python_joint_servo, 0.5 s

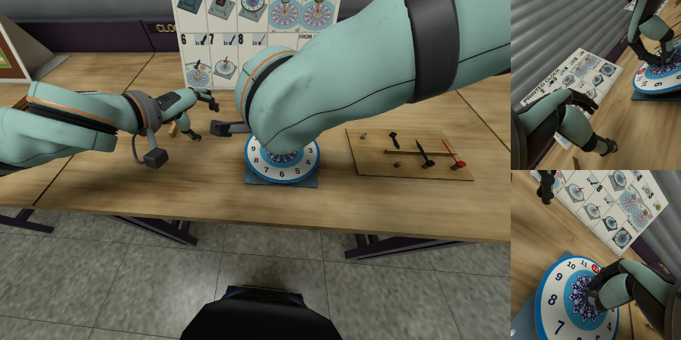R joints 153 42 -109 118 109 -85 144, 510 -8 40, 0 0 -100, 97 -23 0, 6, tips 20 33 102, 19 49 104, 5 53 105. L joints 73 84 -36 138 69 -67 76, 549 155 62, 36 -19 -91, -82 41 -41, 60, tips 13 -3 104, 18 -75 105, 4 -75 105. Torso joints 70. Base. Camera 278 11 315, 52 8 -85, 10 -99 -4
right.servo_j([2.664, 0.726, -1.910, 2.057, 1.911, -1.482, 2.505])
right.gripper.move(0.006)
right.move_thumb(0.020, 0.033, 0.102)
right.move_index(0.019, 0.049, 0.104)
right.move_middle(0.005, 0.053, 0.105)
left.servo_j([1.277, 1.462, -0.621, 2.401, 1.199, -1.168, 1.325])
left.gripper.move(0.060)
left.move_thumb(0.013, -0.003, 0.104)
left.move_index(0.018, -0.075, 0.105)
left.move_middle(0.004, -0.075, 0.105)
torso.move(0.070)
base.move(0.000, 0.000, 0.000)

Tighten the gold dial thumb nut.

right.servo_j([2.696, 0.674, -1.947, 2.018, 2.002, -1.514, 2.607])
right.gripper.move(0.000)
right.move_thumb(0.016, 0.047, 0.097)
right.move_index(0.018, 0.042, 0.102)
right.move_middle(0.005, 0.042, 0.100)
left.servo_j([1.282, 1.459, -0.622, 2.403, 1.202, -1.176, 1.329])
left.move_index(0.018, -0.076, 0.105)
left.move_middle(0.004, -0.074, 0.105)
